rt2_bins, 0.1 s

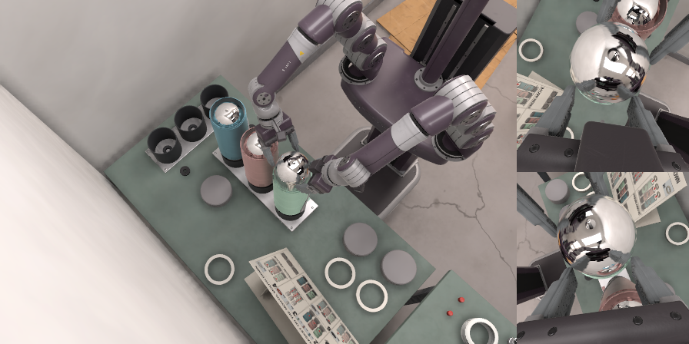R 470 -138 417, 11 47 -87, 98 -22 0, 75. L 469 -37 413, 12 -47 -88, -97 -25 0, 75. Base. Camera 830 188 1574, -22 -27 -94, -71 70 -4

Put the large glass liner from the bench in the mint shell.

0 128 128 121 128 128 128 61 128 128 121 128 128 128 60 128 128 128
